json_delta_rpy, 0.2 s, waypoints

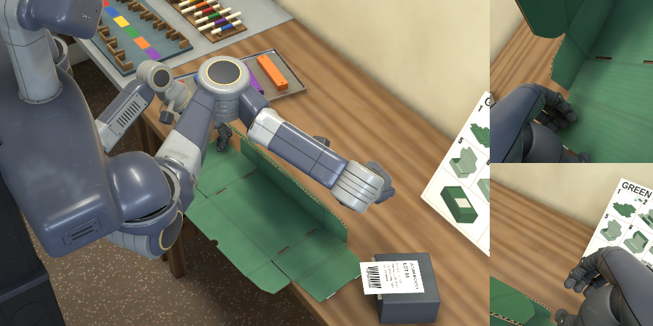R 504 -219 196, -6 40 -92, 98 18 2, 29, tips 16 27 123, 21 69 125, 4 73 125, -12 72 121, -27 75 109. L 433 226 18, -3 2 -100, -86 52 3, 40, tips 15 -19 125, 21 -74 125, 4 -75 125, -12 -75 122, -28 -77 109. Base. Camera -173 -942 1259, 37 61 -70, 84 -55 -3

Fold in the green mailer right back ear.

{"right": {"position": {"x": 3.8, "y": -1.0, "z": -7.0}, "rotation": {"roll": 0.1, "pitch": -0.1, "yaw": -0.7}, "grip": 0.35, "thumb": {"thumb_x": -0.8, "thumb_y": -4.7, "thumb_z": 0.8}, "index": {"index_x": 0.0, "index_y": 1.4, "index_z": -0.1}, "middle": {"middle_x": 0.0, "middle_y": -1.5, "middle_z": 0.0}, "ring": {"ring_x": 0.0, "ring_y": -0.4, "ring_z": 0.0}, "little": {"little_x": 0.1, "little_y": -0.5, "little_z": 0.0}}, "left": {"position": {"x": -1.2, "y": 0.0, "z": -7.0}, "rotation": {"roll": 0.5, "pitch": 1.0, "yaw": -0.1}, "grip": 0.45, "thumb": {"thumb_x": 0.1, "thumb_y": 0.3, "thumb_z": 0.1}, "index": {"index_x": 0.0, "index_y": -6.0, "index_z": 1.0}, "middle": {"middle_x": 0.0, "middle_y": -0.1, "middle_z": 0.0}, "ring": {"ring_x": 0.0, "ring_y": -0.1, "ring_z": 0.1}, "little": {"little_x": 0.0, "little_y": -0.7, "little_z": 0.0}}, "base": {"forward": 0.2, "left": 0.0, "turn_left": 0.0}}
